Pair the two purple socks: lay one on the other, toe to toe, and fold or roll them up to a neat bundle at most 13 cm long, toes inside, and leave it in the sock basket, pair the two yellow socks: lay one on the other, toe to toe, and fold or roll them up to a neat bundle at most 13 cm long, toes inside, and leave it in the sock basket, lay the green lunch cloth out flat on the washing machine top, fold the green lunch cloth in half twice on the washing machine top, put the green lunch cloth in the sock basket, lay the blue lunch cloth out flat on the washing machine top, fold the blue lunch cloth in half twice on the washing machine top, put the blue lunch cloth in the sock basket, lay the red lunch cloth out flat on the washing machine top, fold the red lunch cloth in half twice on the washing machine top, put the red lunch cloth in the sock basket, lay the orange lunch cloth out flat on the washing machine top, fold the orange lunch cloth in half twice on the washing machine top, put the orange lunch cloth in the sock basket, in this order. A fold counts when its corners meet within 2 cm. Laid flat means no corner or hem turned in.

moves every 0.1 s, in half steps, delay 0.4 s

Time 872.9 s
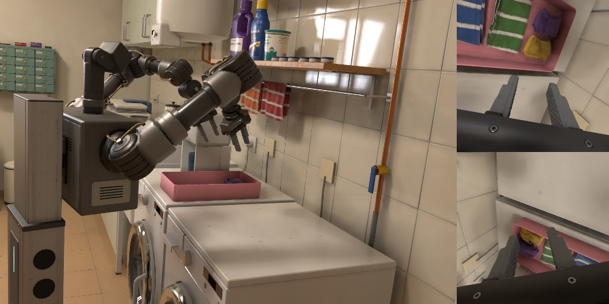C511 R520569655535587536440550438040e509501571 L490569695545587523578450538041e407501710

R510492512504496496500 L510492510502502496500
R518486522508494494500 L518486520504504492500
R524482530510490492500 L526482528504506486500
R530480536514488490500 L532478534506508484500
R532478540516488486500 L536476536508508482500
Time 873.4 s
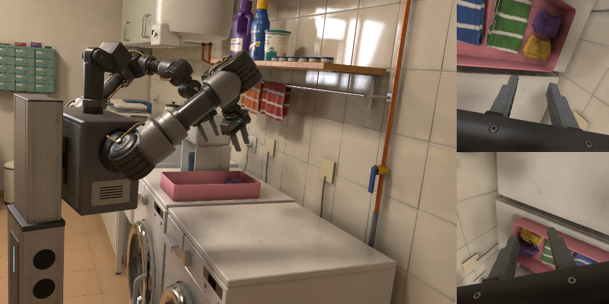C511 R520569655535586537440551438040e509501571 L491569695545586523578450538041e407501710

R534476544518486486500 L540474538510508478500
R534476542518486486500 L538476536510508478500
R534480540520488486500 L536480534508506478500
R528486534520492486500e514516492 L532486530508504478500e490514520
R524490530520494486500e514516490 L528490524508502478500e490514518
